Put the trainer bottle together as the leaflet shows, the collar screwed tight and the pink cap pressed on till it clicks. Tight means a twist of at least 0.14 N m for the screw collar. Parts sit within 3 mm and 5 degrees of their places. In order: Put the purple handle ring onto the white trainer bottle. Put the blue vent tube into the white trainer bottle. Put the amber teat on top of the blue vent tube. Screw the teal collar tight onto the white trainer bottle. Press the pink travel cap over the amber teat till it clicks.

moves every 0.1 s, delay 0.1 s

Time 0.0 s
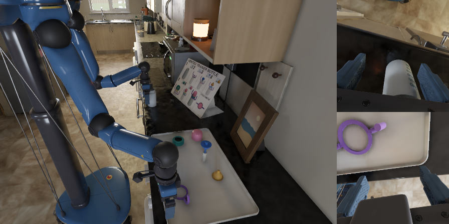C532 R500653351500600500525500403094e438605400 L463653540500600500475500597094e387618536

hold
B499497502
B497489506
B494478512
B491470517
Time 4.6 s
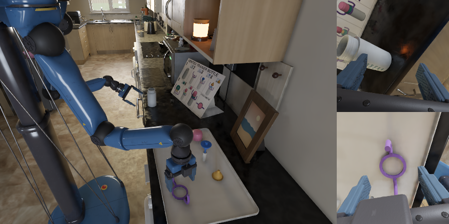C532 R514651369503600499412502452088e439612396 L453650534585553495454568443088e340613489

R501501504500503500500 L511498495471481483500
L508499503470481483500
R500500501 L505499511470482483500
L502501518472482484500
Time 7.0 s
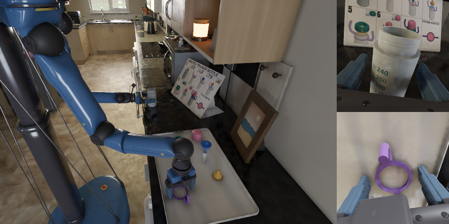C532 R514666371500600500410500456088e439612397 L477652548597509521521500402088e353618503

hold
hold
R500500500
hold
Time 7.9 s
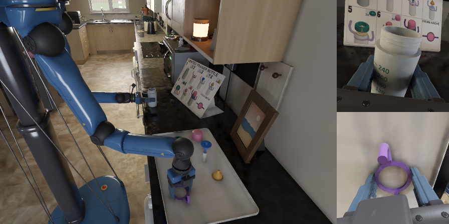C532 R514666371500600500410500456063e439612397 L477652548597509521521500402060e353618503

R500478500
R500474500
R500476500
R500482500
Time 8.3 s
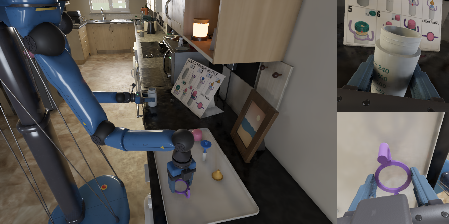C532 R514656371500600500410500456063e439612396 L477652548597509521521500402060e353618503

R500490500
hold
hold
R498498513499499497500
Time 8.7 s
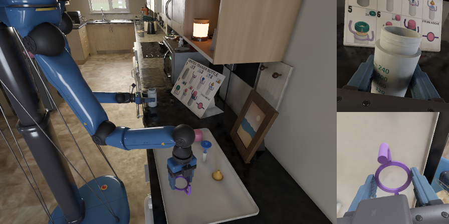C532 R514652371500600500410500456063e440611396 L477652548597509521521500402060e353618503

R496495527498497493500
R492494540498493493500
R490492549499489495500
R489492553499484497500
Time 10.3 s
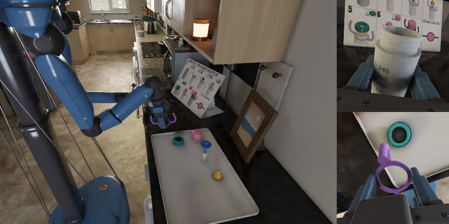C532 R496639455521597510494511401063e420618416 L477652548597509521521500402060e353618503

R489490555499478499500
R488490554499478500500
R488491554499478499500
R488491554499478499500
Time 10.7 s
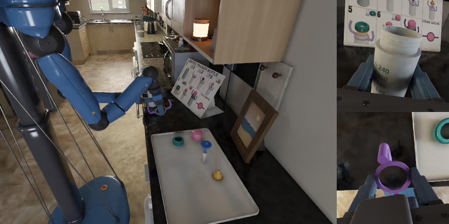C532 R491635479518597515528509404063e425616425 L477652548597509521522500402060e353618503

R488490554498478499500
R488491554498479499500
R488492554498479499500
R488493553497478499500
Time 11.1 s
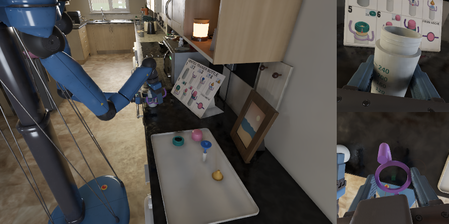C532 R485631503515597517557505418063e430611437 L477652548597509521522500402060e352618503

R487495553496478500500
R487497553496479501500
R488499552495480502500
R488501550493484503500
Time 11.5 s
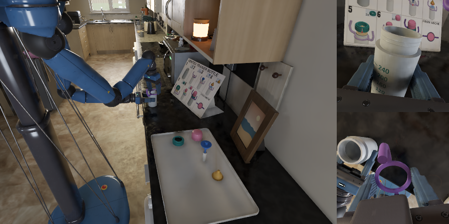C532 R479630527509599514581501441063e433602453 L477652548597509521522500402060e352618503

R488502548492489504500
R490502538492494505500
R493502525493497505500
R497501511496499503500
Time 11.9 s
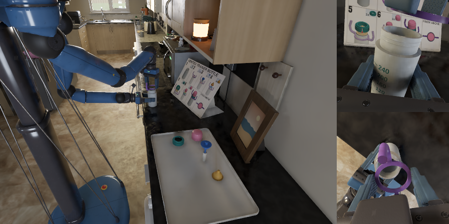C532 R474631545501600502589500454063e437585472 L477652548597509521522500402060e352618503

hold
hold
R500500499
hold
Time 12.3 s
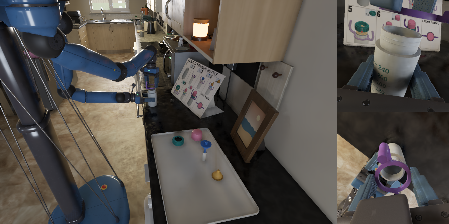C532 R473631547499600500589501455063e438579476 L477652548597509521521500402060e352618503

hold
R500504501
R499509501
R499510501
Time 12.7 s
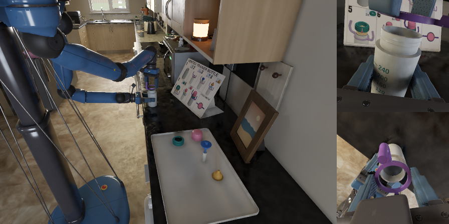C532 R473632547499600499589501454063e438579476 L477652548597509521521500402060e353618503

R500509500
R500509500
R500511500
R500511499
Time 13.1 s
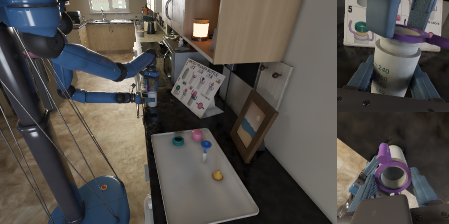C532 R473637548499600500589501454063e438579476 L477652548597509521521500402060e353618503

R500510500
R500507500
R500503500
hold
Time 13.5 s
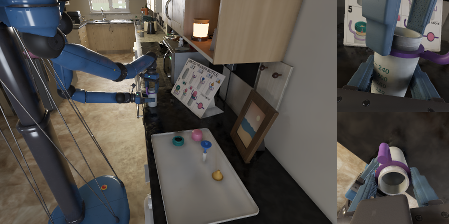C532 R473641548499600500589501454063e438579476 L477652548597509521521500402060e353618503

hold
R499500499500500500514
hold
R500500500
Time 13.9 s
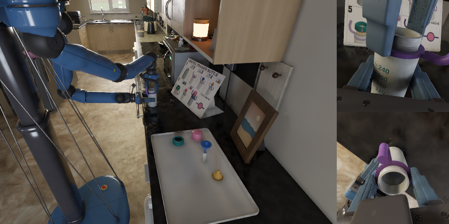C532 R473641547500600500589500455063e438580476 L477652548597509521521500402060e353618503

hold
hold
hold
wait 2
R500487501502500498500
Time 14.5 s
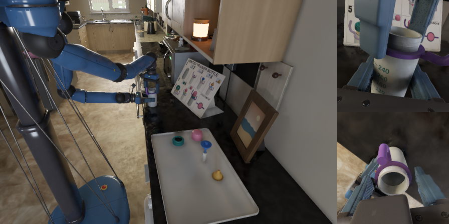C532 R473641547499600500589501454077e438580476 L477652548597509521521500402060e352618503

R501473500505500497500
R504464492505500498500
R509463482503501498500
R517473470504502497500
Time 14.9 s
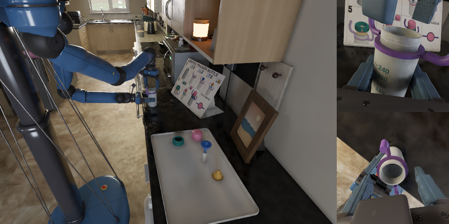C532 R474631546502600505589500454077e437584473 L477652548597509521521500402060e353618503

R523487459504505497500
R525497453504508498500
R526501452505511498460
R526502452505512497500
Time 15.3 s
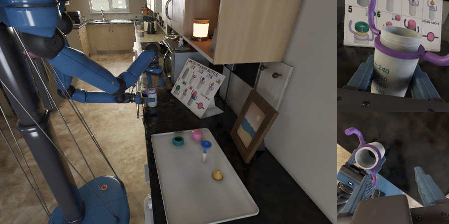C532 R483623531507599512586500448077e438594461 L477652548597509521521500402060e353618503

R525502453503512497500
R525503453503513497500
R526503453503513496500
R526503453503512497500
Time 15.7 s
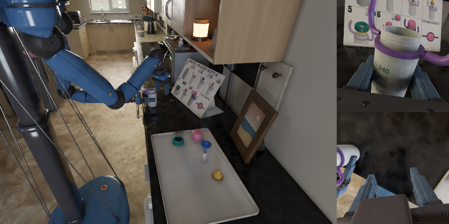C532 R495624510514598517574501433055e439603447 L477652548597509521521500402060e353618503

R525503453502512497500
R525504453501513497500
R525504453501513498500
R525503452501512498500
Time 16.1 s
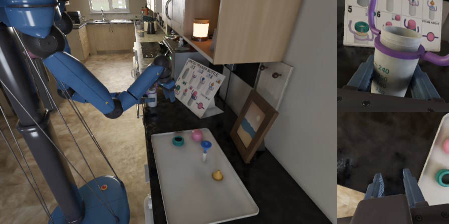C532 R506626489522596517560500420037e439608436 L477652548597509521521500402060e353618503

R525503452501512498500
R524503452500513498500
R524503453500513498500
R525503453500512498500
